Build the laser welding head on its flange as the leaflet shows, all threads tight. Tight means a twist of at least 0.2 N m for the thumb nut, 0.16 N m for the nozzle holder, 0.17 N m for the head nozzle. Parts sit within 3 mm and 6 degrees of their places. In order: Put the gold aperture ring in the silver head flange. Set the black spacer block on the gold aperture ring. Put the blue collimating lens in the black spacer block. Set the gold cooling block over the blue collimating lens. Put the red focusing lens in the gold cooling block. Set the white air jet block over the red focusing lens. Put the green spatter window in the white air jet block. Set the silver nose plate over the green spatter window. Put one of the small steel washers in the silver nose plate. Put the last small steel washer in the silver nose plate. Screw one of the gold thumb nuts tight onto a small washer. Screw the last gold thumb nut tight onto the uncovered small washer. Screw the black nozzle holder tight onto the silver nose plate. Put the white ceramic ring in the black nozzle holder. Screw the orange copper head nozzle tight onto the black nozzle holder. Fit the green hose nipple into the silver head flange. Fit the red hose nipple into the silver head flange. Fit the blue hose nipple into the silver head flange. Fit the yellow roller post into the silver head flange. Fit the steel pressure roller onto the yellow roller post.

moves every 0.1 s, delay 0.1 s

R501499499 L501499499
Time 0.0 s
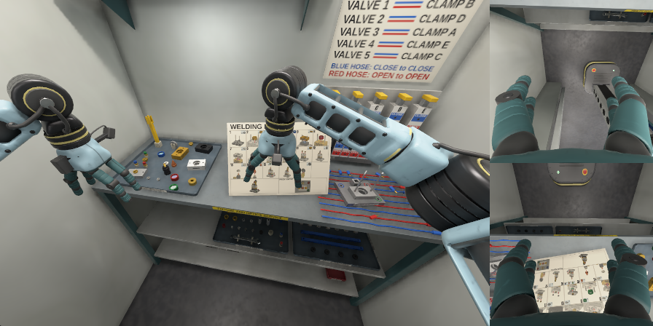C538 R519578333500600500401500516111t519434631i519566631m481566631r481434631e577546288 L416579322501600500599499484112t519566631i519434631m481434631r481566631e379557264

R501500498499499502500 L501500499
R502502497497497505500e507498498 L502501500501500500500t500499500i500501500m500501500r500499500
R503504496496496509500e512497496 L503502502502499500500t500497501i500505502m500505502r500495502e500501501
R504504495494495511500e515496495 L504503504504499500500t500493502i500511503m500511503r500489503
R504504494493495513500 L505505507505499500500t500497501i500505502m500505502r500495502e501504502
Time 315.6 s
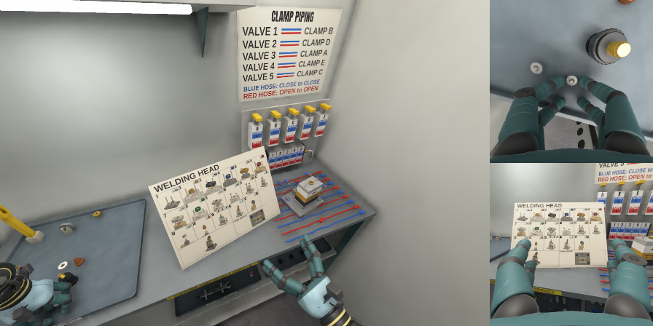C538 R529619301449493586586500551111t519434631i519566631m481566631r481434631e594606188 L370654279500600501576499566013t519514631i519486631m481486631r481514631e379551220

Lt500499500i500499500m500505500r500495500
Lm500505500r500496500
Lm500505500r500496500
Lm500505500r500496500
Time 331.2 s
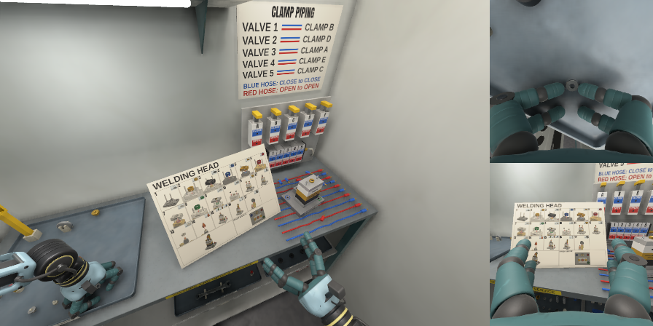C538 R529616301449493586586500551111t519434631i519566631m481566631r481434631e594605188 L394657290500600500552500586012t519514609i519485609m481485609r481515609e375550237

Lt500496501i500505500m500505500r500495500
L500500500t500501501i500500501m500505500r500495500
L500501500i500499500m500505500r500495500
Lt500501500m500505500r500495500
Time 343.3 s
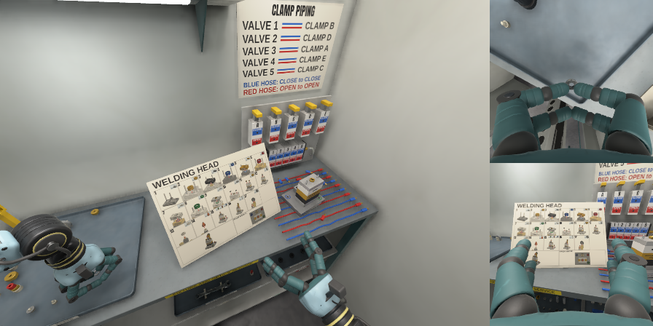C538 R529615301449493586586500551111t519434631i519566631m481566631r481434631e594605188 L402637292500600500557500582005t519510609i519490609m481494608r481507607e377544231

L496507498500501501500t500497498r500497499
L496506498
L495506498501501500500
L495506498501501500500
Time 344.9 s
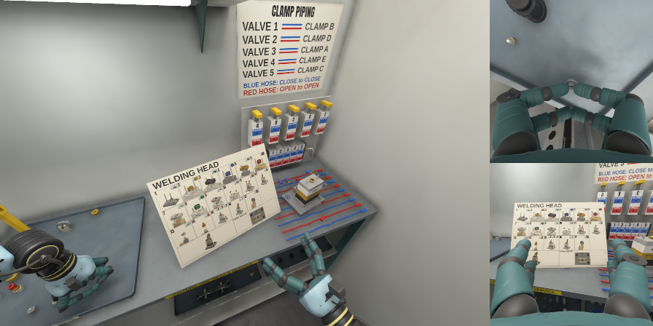C538 R529616301449493586586500551111t519434631i519566631m481566631r481434631e594605188 L394645289500600500563500578005t519510609i519489609m481494608r481506608e377544230

L492503497500502500500
L492503496500502500500
L492503496500502500500
L492503496500502500500
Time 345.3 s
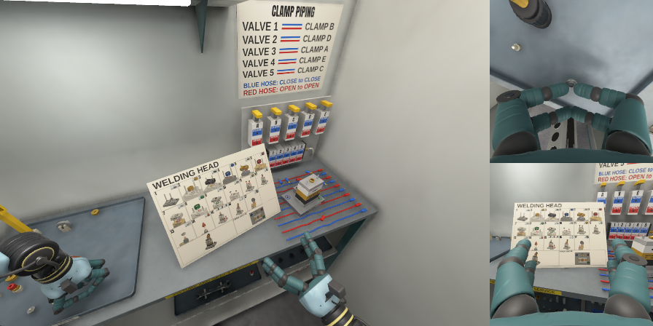C538 R529616301449493586586500551111t519434631i519566631m481566631r481434631e594605188 L391646288500600500565500576005t519510609i519489609m481494608r481506608e377544230

L492503496500502500500
hold
hold
hold
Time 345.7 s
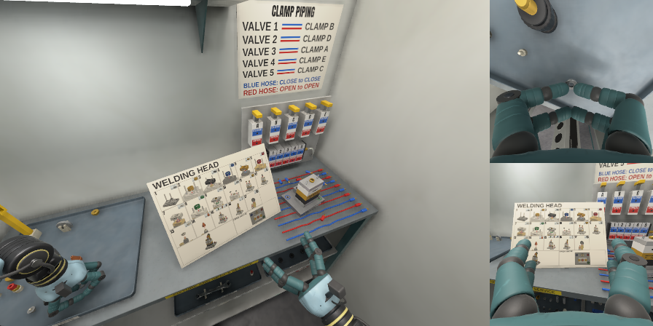C538 R529616301449493586586500551111t519434631i519566631m481566631r481434631e594605188 L389647287500600500566500575005t519510609i519489609m481494608r481506608e377543229

hold
L498500499500501501500
L495501497
L493503496500502500500
L492503496
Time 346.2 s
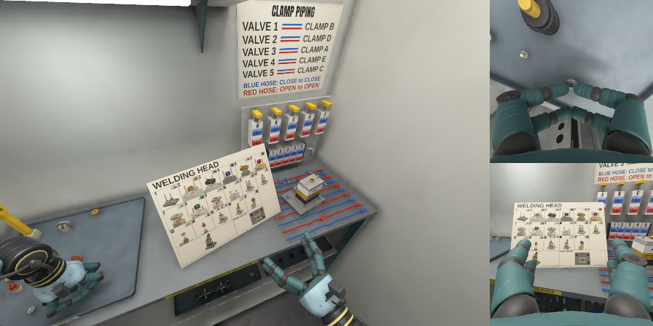C538 R529616301449493586586500551111t519434631i519566631m481566631r481434631e594605188 L388647287500600500566500575005t519510609i519489609m481494608r481506608e378543229

L492503497501502500500
L492503497501502500500
L492502496500502500500
L493502496500502500500
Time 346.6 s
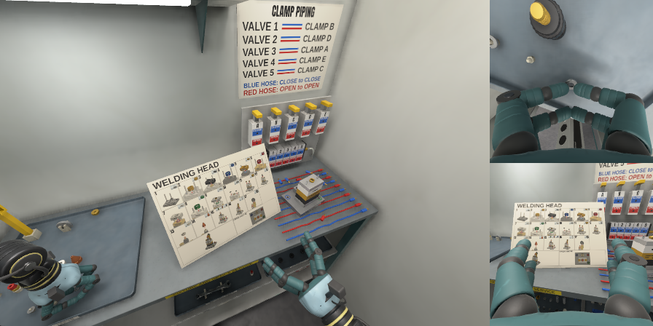C538 R529616301449493586586500551111t519434631i519566631m481566631r481434631e594605188 L385648286500600501568499573005t519510609i519489609m481494608r481506608e378543229

L492502496500502500500
L492502496500502501500
L492502496500502501500
L492502496500502500500
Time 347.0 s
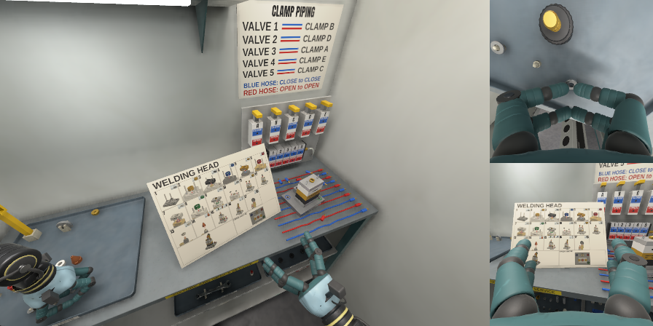C538 R529616301449493586586500551111t519434631i519566631m481566631r481434631e594605188 L382649284500600501570500572005t519510609i519489609m481494608r481506608e378543228

L492502496500502500500
L491502496500502500500e501502496
L491501496
L491500496500502500500
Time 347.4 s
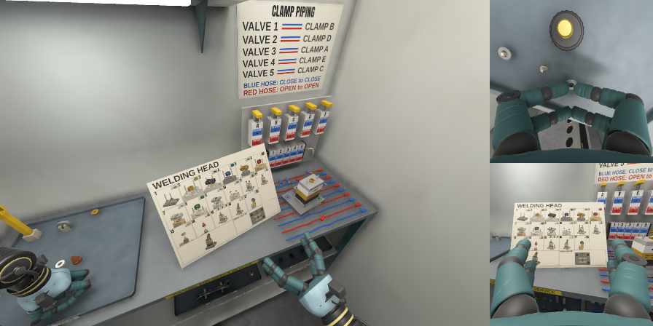C538 R529616301449493586586500551111t519434631i519566631m481566631r481434631e594605188 L379650283500600500571500570005t519510609i519489609m481494608r481506608e378543228

L492499496500502500500
L492500496
L492500496500502500500
L492500496
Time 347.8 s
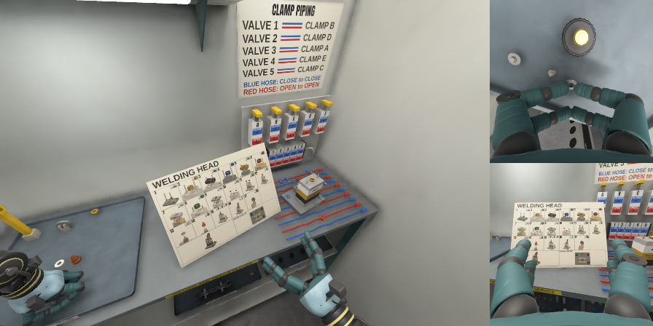C538 R529615301449493586586500551111t519434631i519566631m481566631r481434631e594605188 L376649282500600500573499569005t519510609i519489609m481494608r481506608e378542227

L492500496500502500500t500498499i500505497
L491500496500502501500
L491500496500502501500
L492499496
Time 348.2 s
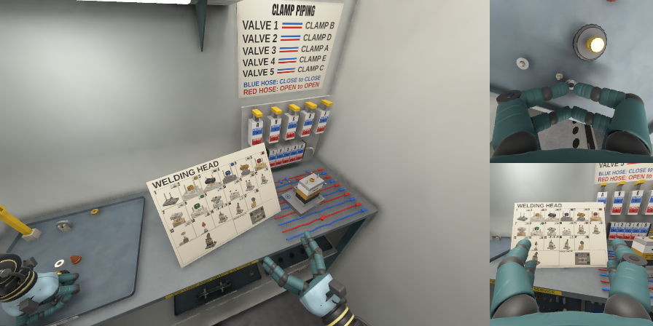C538 R529615301449493586586500551111t519434631i519566631m481566631r481434631e594605188 L374649281500600500574500567004t519510609i519490609m481494608r481506608e379542226

L493499496500502500500
L493499497
L494500497
L495500497
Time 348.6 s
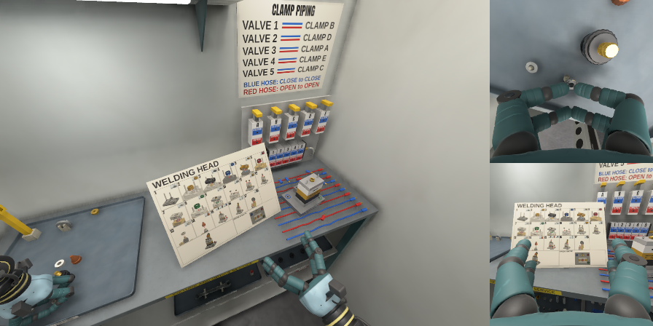C538 R529615301449493586586500551111t519434631i519566631m481566631r481434631e594605188 L371649280500600500575500566004t519510609i519490609m481494608r481506608e379541226

L497500498
L498499498500501500500
L499499499
hold
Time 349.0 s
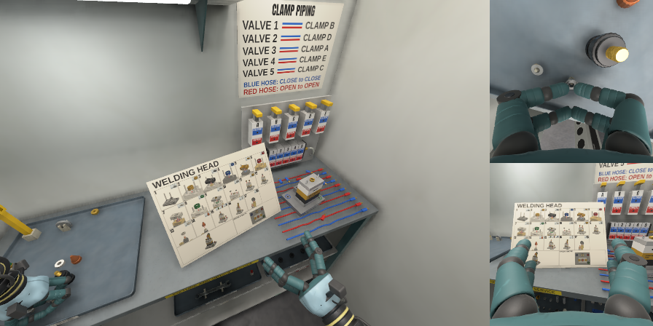C538 R529615301449493586586500551111t519434631i519566631m481566631r481434631e594605188 L370649279500600500576499565004t519510609i519490609m481494608r481506608e379541225

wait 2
L501500499
hold
L502501499
L502502499
L503502499
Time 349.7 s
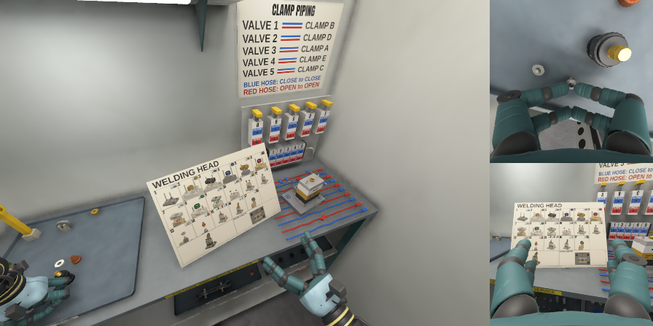C538 R529615301449493586586500551111t519434631i519566631m481566631r481434631e594605188 L370650279500600500576500565004t519510609i519490609m481494608r481506608e379541226

L502502499
L502502499
L502501499
hold
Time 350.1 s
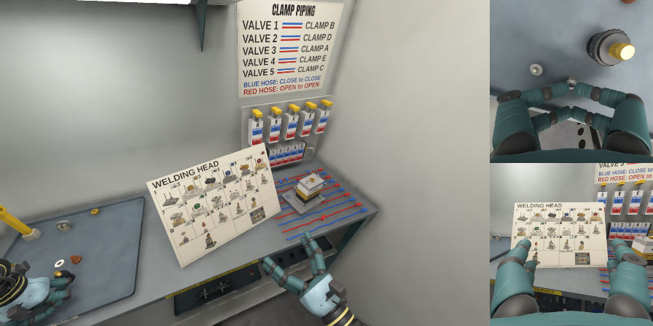C538 R529615301449493586586500551111t519434631i519566631m481566631r481434631e594605188 L370651279500600500576500565004t519510609i519490609m481494608r481506608e379542226

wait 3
L501500500
hold
L502501500
hold
L501501500
L501502500
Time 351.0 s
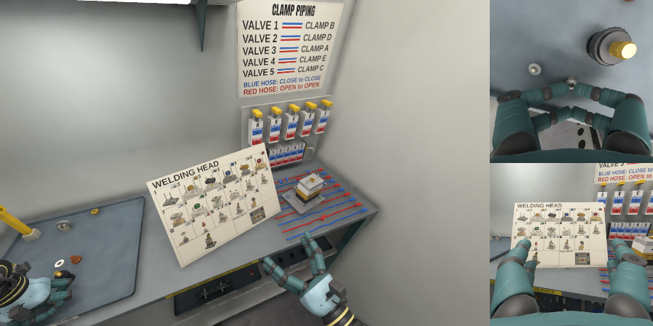C538 R529615301449493586586500551111t519434631i519566631m481566631r481434631e594605188 L371651279500600500576500565004t519510609i519490609m481494608r481506608e379542226

hold
L501502500
hold
L500501499
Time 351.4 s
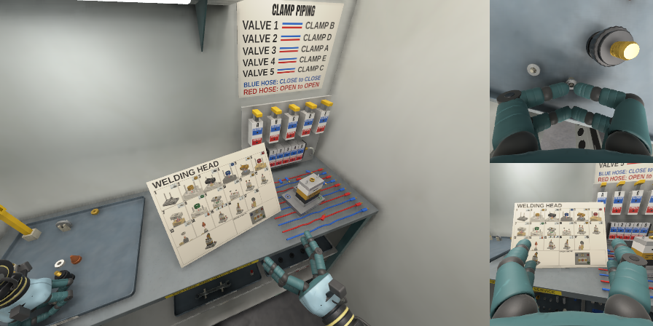C538 R529615301449493586586500551111t519434631i519566631m481566631r481434631e594605188 L371652279500600500576500565004t519510609i519490609m481494608r481506608e378542227

L500501499
hold
hold
hold
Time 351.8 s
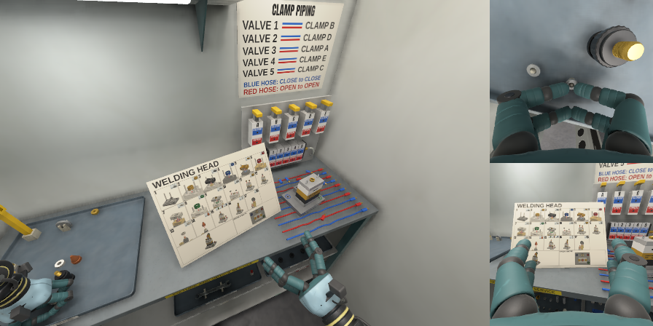C538 R529615301449493586586500551111t519434631i519566631m481566631r481434631e594605188 L370652279500600500576499565004t519510609i519490609m481494608r481506608e378542227

Lt500498499i500503498r500498499
Lt500499500i500501500m500501500r500499500
Lt500501500i500499500m500499500r500501500
Lt500503500i500497500m500497500r500503500
hold
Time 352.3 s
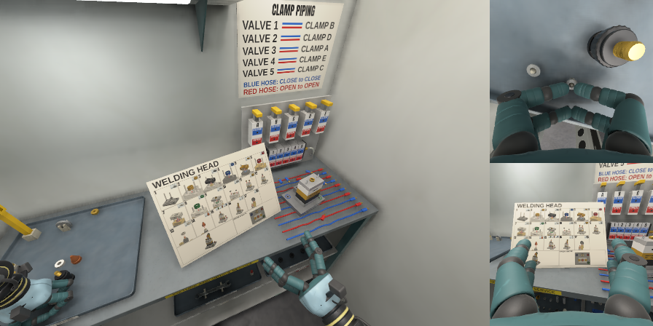C538 R529615301449493586586500551111t519434631i519566631m481566631r481434631e594605188 L370652279500600500576500565005t519511609i519489609m481493608r481507608e378542227

Lt500501500i500499500m500496500r500504500
Lt500503500i500497500m500493501r500507501
L501500500i500497500
Lt500504500i500496500m500494501r500505501
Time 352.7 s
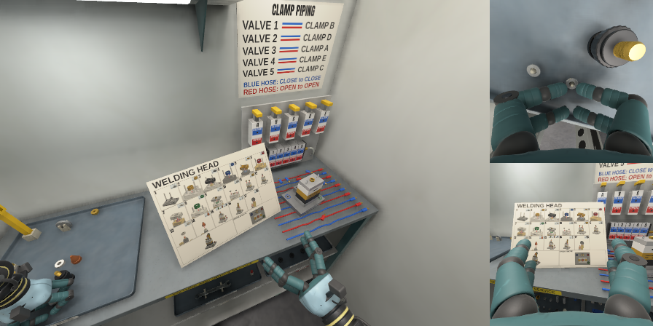C538 R529615301449493586586500551111t519434631i519566631m481566631r481434631e594605188 L370652279500600500576500565011t519514609i519487609m481488609r481513609e378542227

L501501500t500502500m500497500r500503500
hold
L501501499
hold
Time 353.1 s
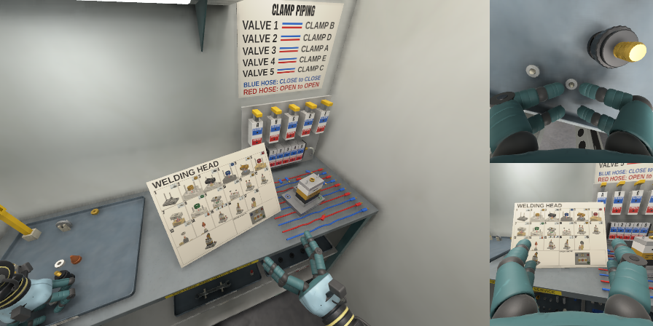C538 R529615301449493586586500551111t519434631i519566631m481566631r481434631e594605188 L370653279500600500576499565017t519517609i519483609m481484609r481516609e378542227

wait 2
L501500500
hold
L501502500
L501503500
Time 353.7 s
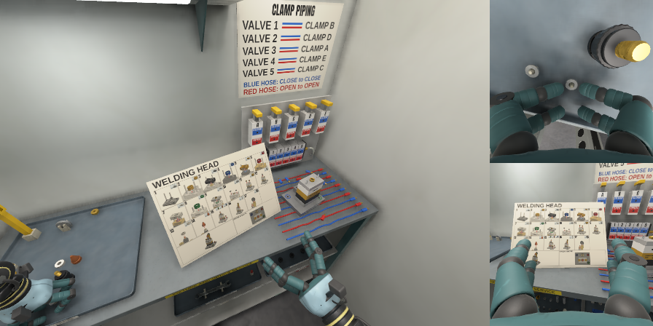C538 R529615301449493586586500551111t519434631i519566631m481566631r481434631e594605188 L370654279500600500576499565017t519517609i519483609m481484609r481517609e378543228

L501503500
L501502500
hold
hold
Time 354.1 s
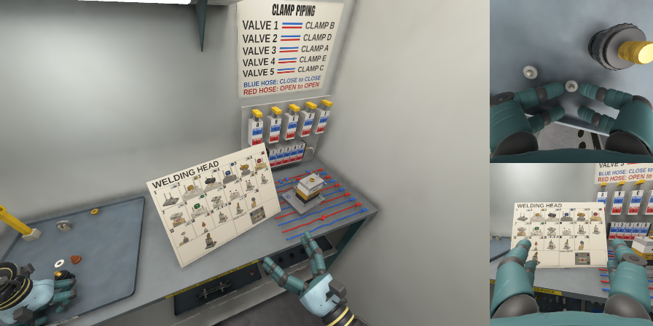C538 R529615301449493586586500551111t519434631i519566631m481566631r481434631e594605188 L370654279500600500576500565017t519517609i519483609m481484609r481517609e378543228

hold
Lt500495500i500505500m500505500r500495500
hold
L500500501t500495500i500505500m500505500r500495500
Lt500500499i500500499m500505500r500495500
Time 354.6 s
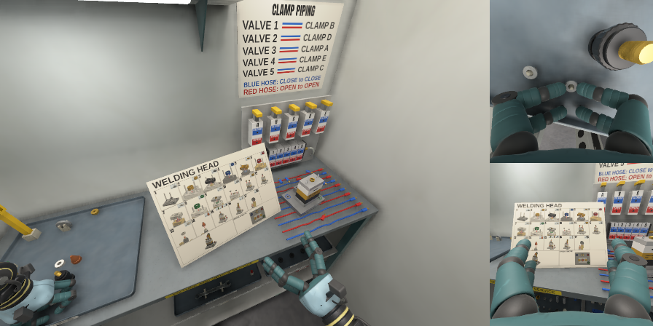C538 R529615301449493586586500551111t519434631i519566631m481566631r481434631e594605188 L370654279500600500576500565010t519513610i519487610m481488609r481512609e378543228

Li500499499m500505500r500495500
Lm500505500r500495500
Lm500505500r500495500
Lt500499500i500502499m500501499r500499499
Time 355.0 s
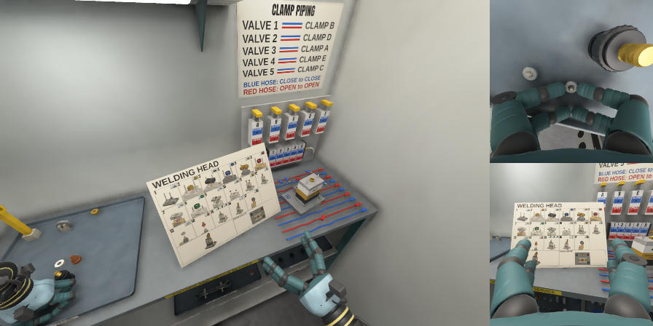C538 R529615301449493586586500551111t519434631i519566631m481566631r481434631e594605188 L370655279500600500576500565010t519513609i519486608m481493609r481507609e378543228

Lt500498499i500504498m500502497r500498497
Lt500497499m500502497
Li500504499m500503498r500497498
Li500503499
Lt500498499i500503499
hold
Li500503499
Lm500503498
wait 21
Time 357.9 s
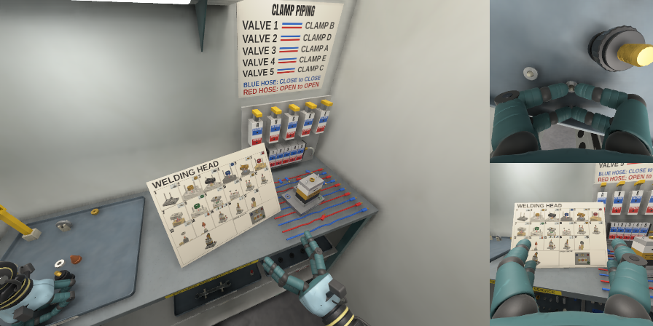C538 R529615301449493586586500551111t519434631i519566631m481566631r481434631e594605188 L370654279500600501576500565006t519511607i519489607m481494608r481506608e378543228

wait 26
Lr500497498
L501501500
hold
L502502500
hold
hold
hold
hold
L501501500
L501500499
L500499500
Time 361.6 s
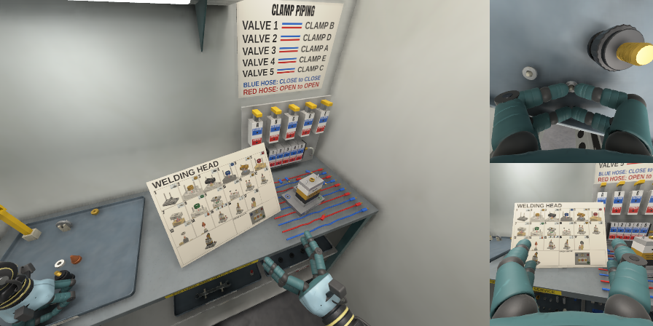C538 R529615301449493586586500551111t519434631i519566631m481566631r481434631e594605188 L370654279500600501576500565006t519511607i519489607m481494608r481506608e378543228

L500498500
L500498500
L501497500t500498500
L501496500
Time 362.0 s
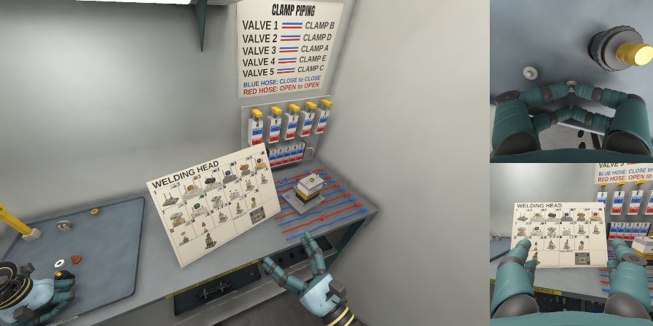C538 R529615301449493586586500551111t519434631i519566631m481566631r481434631e594605188 L370654279500600500576499565005t519511608i519489608m481494608r481506608e378543228

L501495500t500498499i500503499m500504498r500496498
L501495500t500497498i500504498m500505497r500495497
L501495500m500506497r500494497
L501495499i500505497
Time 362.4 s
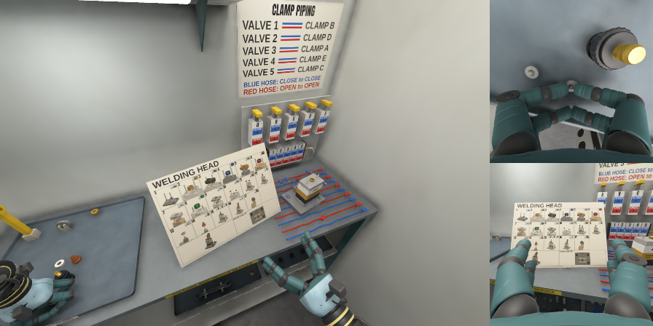C538 R529615301449493586586500551111t519434631i519566631m481566631r481434631e594605188 L370653279500600500576500565005t519510608i519489608m481494608r481506608e378542227

L501495499t500497498m500506496
L501495499r500494496
L501495500
Le500502496
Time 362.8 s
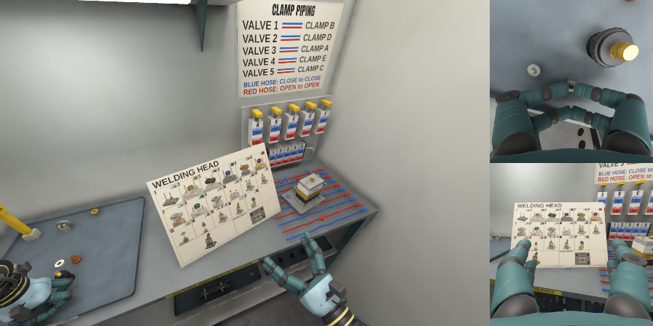C538 R529615301449493586586500551111t519434631i519566631m481566631r481434631e594605188 L370651279500600500576500565005t519510608i519489609m481494609r481506609e379541227

hold
hold
hold
hold
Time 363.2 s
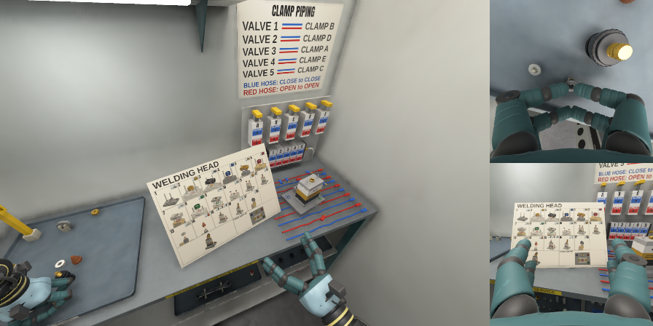C538 R529616301449493586586500551111t519434631i519566631m481566631r481434631e594605188 L370651279500600500576499565005t519510608i519489609m481494609r481506609e378543226

hold
L501497500
L501495500
L502492500
L503490500
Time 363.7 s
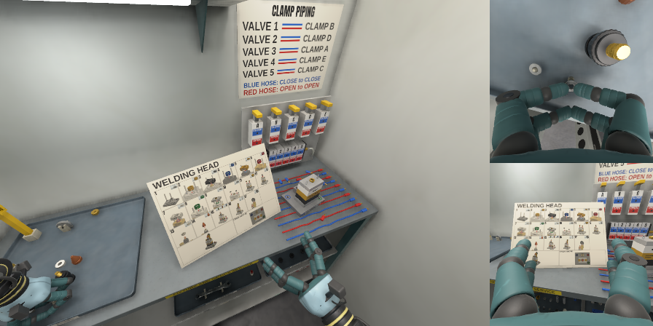C538 R529616301449493586586500551111t519434631i519566631m481566631r481434631e594605188 L371650279500600500576500565005t519510608i519489609m481494609r481506609e379542225

L504486501
L505484501
L506483501500499500500
L508483502
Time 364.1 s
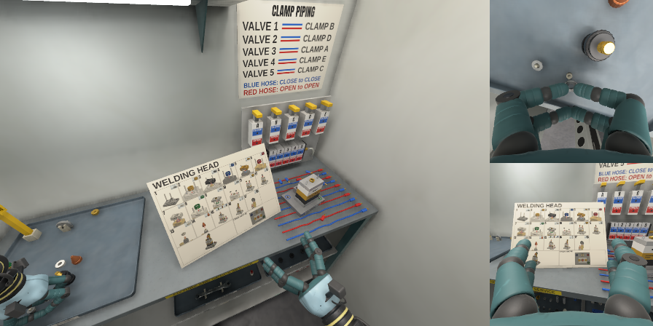C538 R529616301449493586586500551111t519434631i519566631m481566631r481434631e594605188 L372645280500600501576500565005t519510608i519489609m481494609r481506609e380540223

L511485503500498500500
L514486505500498500500
L515487505500497500500
L517488506
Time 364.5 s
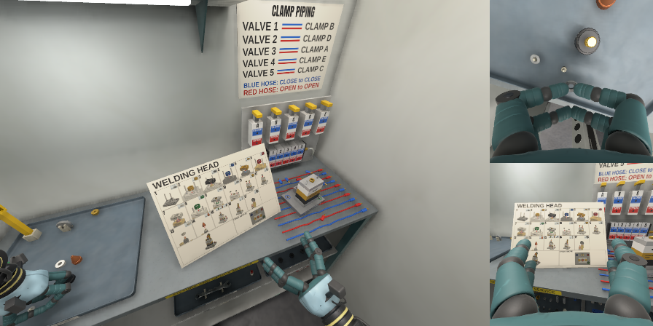C538 R529616301449493586586500551111t519434631i519566631m481566631r481434631e594605188 L375641281500600500574500567005t519510608i519489609m481494609r481506609e381539222

L517489506500497500500
L517489506
L516489506500497500500
L517489506500497500500i500506496
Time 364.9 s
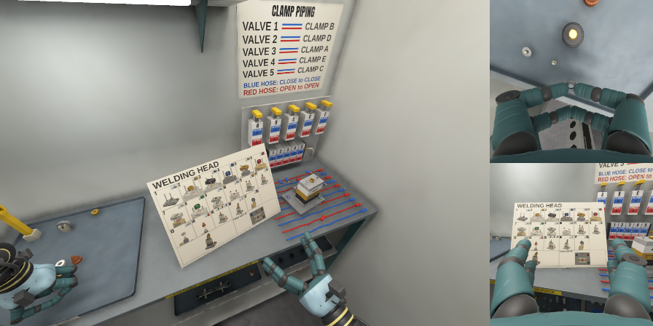C538 R529616301449493586586500551111t519434631i519566631m481566631r481434631e594605188 L381638283500600501572500569005t519510608i519489609m481494609r481506609e381538222

L517489505500497500500
L517489505500497500500e501502498
L517489505500497500500
L517489505500497499500
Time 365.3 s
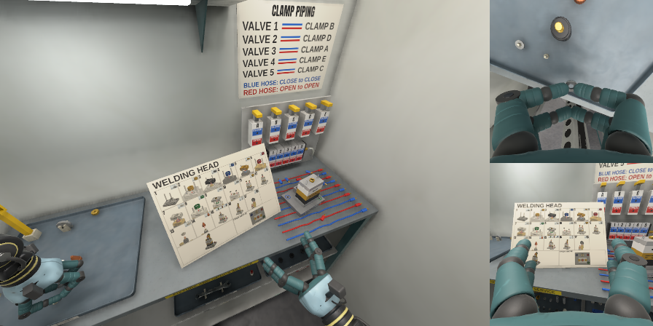C538 R529615301449493586586500551111t519434631i519566631m481566631r481434631e594605188 L385634284500600500570500571005t519510608i519489609m481494609r481506609e381537221

L517489506500497499500
L518489506
L518489506500497500500
L518488505
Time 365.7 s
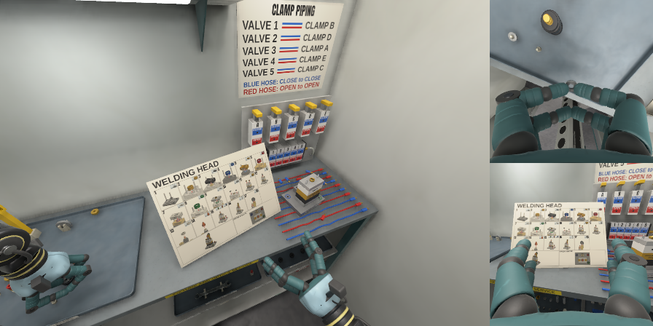C538 R529615301449493586586500551111t519434631i519566631m481566631r481434631e594605188 L391630287500600500568500574005t519510608i519489609m481494609r481506609e381537221

L518488505500497500500
L518488505500497500500
L517489505500497500500
L516489505
